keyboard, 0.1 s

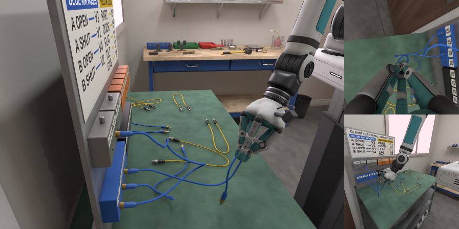R 184 339 459, -48 80 -36, -56 3 83, 0, tips 0 -6 149, 9 -4 152, 6 6 151, -3 4 150, -8 -3 151. Base. Camera 520, 0 45 90, 100 -1 0

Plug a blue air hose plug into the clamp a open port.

> q3 z57
